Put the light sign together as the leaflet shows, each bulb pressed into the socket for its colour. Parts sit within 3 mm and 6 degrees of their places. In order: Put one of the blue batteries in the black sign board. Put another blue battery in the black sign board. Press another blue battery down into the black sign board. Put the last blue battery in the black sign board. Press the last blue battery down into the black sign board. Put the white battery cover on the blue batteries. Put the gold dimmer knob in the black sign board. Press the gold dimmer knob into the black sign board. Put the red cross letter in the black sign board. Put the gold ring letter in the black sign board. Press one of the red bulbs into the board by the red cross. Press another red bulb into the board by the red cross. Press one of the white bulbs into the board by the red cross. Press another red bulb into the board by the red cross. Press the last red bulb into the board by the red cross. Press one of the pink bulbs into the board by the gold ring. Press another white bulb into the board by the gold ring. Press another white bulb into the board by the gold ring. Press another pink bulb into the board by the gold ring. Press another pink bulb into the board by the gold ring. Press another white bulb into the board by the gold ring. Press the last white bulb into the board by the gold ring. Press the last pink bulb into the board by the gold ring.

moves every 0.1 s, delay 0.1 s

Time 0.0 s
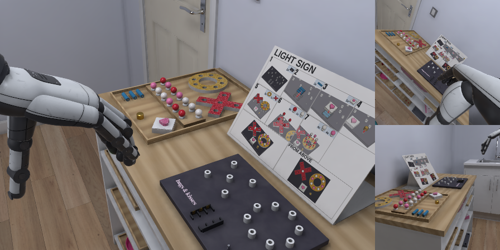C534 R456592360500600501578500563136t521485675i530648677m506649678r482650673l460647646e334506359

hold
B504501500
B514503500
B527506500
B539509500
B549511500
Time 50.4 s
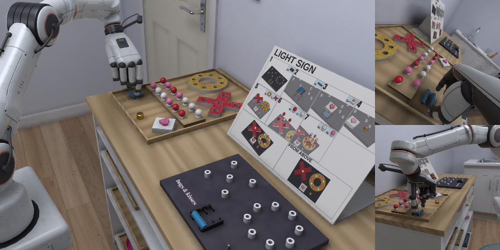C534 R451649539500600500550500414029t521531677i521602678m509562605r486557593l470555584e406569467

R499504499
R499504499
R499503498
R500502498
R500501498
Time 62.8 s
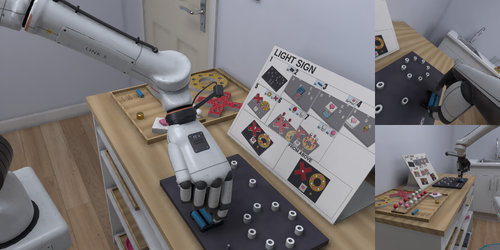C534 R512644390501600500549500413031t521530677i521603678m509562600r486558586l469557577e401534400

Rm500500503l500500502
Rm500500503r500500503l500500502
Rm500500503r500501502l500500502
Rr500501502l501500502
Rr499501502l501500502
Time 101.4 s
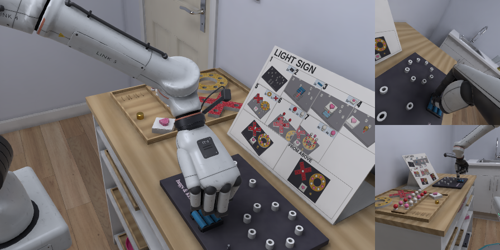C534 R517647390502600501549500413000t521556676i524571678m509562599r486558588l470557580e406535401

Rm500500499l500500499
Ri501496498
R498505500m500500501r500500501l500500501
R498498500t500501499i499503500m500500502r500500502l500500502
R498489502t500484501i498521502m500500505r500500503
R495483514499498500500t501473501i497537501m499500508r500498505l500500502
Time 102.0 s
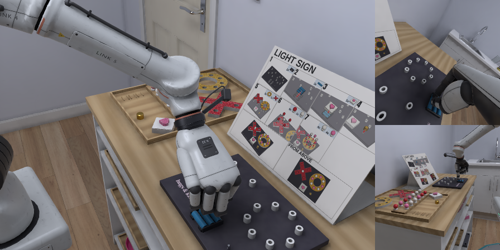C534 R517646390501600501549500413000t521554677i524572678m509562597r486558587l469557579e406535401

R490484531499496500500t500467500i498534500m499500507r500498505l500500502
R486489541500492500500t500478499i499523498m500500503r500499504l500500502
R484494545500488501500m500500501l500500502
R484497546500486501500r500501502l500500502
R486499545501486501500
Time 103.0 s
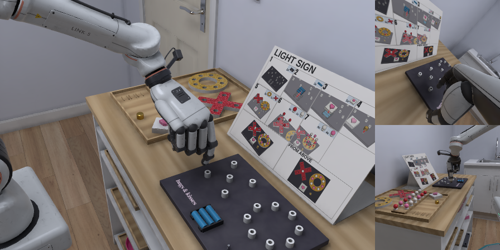C534 R502640434501600500580499440047t521519677i521613678m509562605r486557594l470556584e394533400

R485499546501485500500
R485499545502485500500
R484498544502486501500
R483499544501486501500
R484501545501485501500
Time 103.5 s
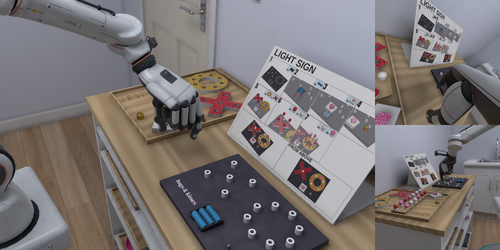C534 R494639459501600499593499463047t521519677i521613678m509562605r486557594l470556584e393534401

R484503546502485501500
R484505545502485501500
R485507539501489501500
R487509534501494501500
R491510524502497500500
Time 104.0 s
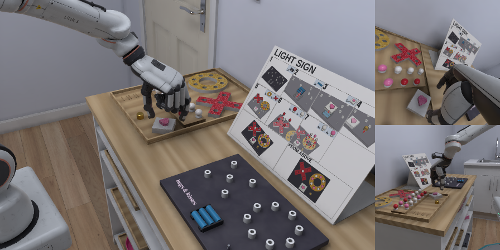C534 R485642482501600499599499486047t521519677i521613678m509562605r486557594l470556584e396534406

R494511514
R497508507
hold
hold
hold
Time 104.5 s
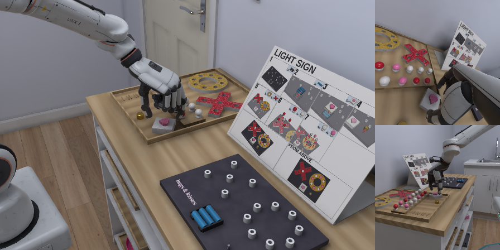C534 R483646489501600501599499487047t521519677i521613678m509562605r486557594l470556584e398535411

hold
hold
R500500499
R499503499
R499505498500501500500
R499506498
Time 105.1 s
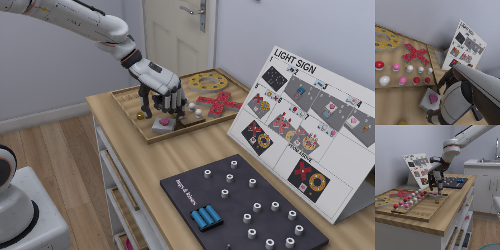C534 R483647488501600501599499487047t521519677i521613678m509562605r486557594l470556584e398535411

R499506498
R500505499
R500505499500501500500
R500505498
R500505498
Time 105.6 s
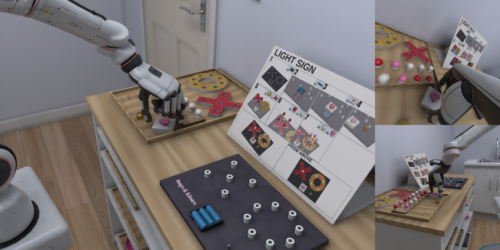C534 R483650488501600501599500486047t521519677i521613678m509562605r486557594l470556584e399535413

R500504499
R500504499
R500504499
R500504499
hold
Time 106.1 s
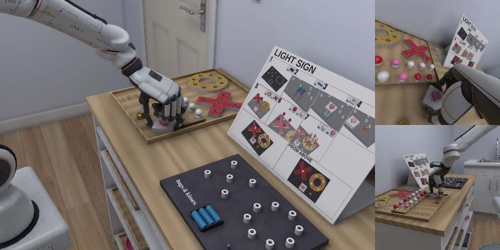C534 R483653488501600501599499486047t521519677i521613678m509562605r486557594l470556584e400535414

R499501499
hold
hold
R500499499
hold
hold
R500499499
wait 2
Rt500505500i500496500
Rt500506500i500495500
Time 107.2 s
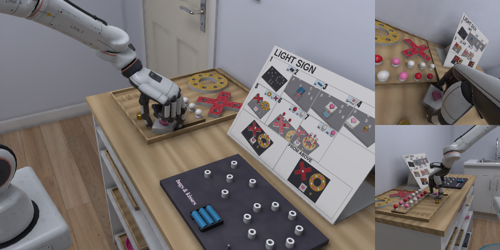C534 R483653488501600501599499486047t521519677i521613678m509562605r486557594l470556584e400535414

Ri500495500
Rt500504500i500495500
Rt500504500i500495500
Rt500501500i500499500
Rt500504499i500496499m500500499r500500498l500500499
Rt501508499i501492499m500500495r500500496l500500496
Rt501510499i501491499r500500496l501501496
Rt500511499i501490499m500500495r500500496l501501496
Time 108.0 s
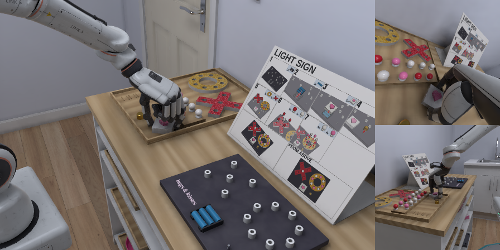C534 R483653488501600501599499486038t521525676i521607678m509562603r486557592l470556583e400535414

Ri501490499m500500496r500500496l501501497
Ri501489499m500500496r500500496l500501497
Rm500500496r500501496l500501497
Rm500500496r500501496l500501497
Rt501510499m500500496r499501496l500501497
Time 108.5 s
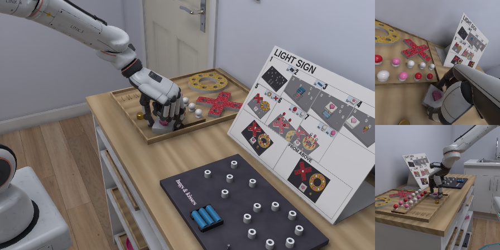C534 R483653488501600501599499486037t521526677i522607678m509562596r486558586l470558577e400535414

R500498498m501500496r499501496l500501497
R500496498
R500494499m500502497r500502498
R500492499
R500489499
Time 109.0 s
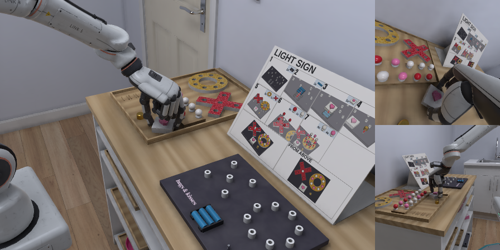C534 R483652487501600501599499486037t522526677i522606678m509563590r486559581l469559573e400535413

R500487499r499502499l500500499
R500488499
hold
R500498499
hold
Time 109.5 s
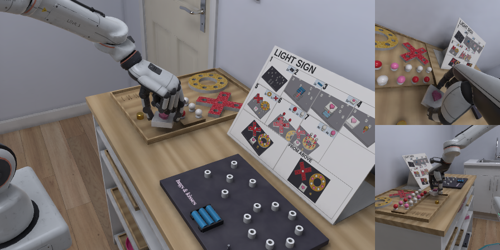C534 R483647487501600501599499486038t521526677i522606678m509564589r485561580l469559572e398535411

hold
R502493493
R505487486
R509486476500499500500
R512488469500497500500
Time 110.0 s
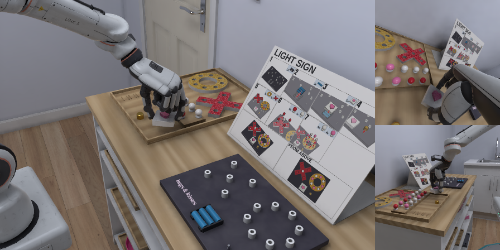C534 R484644483501600501599499486038t522526677i522606678m509564589r485561579l469559572e397534409

R514491464500495500500
R514495461500493500500
R515496460500491500500
R515496461500491499500
R515496461500491499500
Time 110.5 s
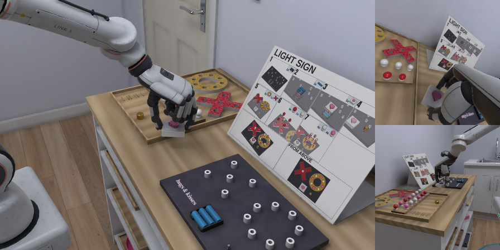C534 R493640464500600501600500499038t521526677i522606678m509564589r485561579l469559572e389533397

R515496461499491499500
R515497460499492499500
R513499462500492500500
R511500463500492500500
R510499462499492499500
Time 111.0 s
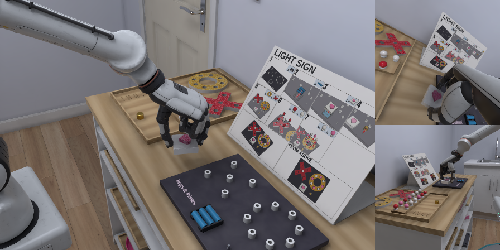C534 R501640443499600501599501516038t521526677i522606678m509564589r485561580l469559572e382534394

R508499463499492499500
R507500464499493499500
R507501465499493500500
R507501464499492500500
R507501464499492500500
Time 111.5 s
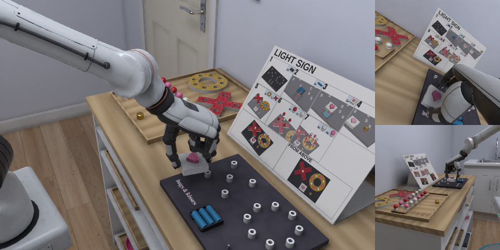C534 R506640423500600501595500531038t522526677i522606678m509564589r485561580l469559572e381534396

R507502462500492499500
R507503459500492499500
R508504458499491500500
R508505461499491500500
R508505465
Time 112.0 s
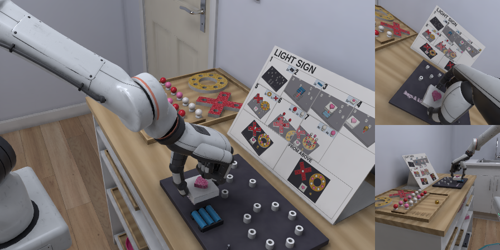C534 R510641402500600501589499546038t522526677i522606678m509564589r485561579l469559572e388533398

R507505471499498500500
R505505479
R504504487
R502502494
R500500499
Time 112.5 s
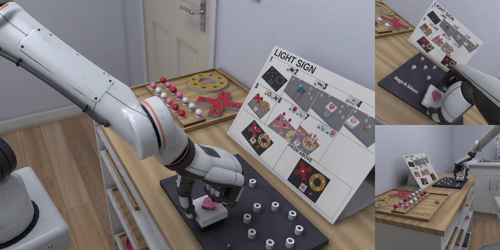C534 R514644390500600501587499549038t521526677i522606678m509564589r485561580l469559572e397534396

hold
hold
hold
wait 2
R499500501
hold
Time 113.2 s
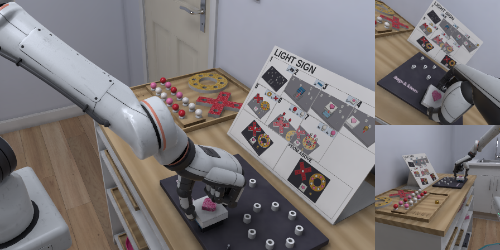C534 R513644390500600500587499549038t522526677i522606678m509564589r485561579l469559572e397534396

hold
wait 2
R500501501
R499502502
R499502502
R499502501
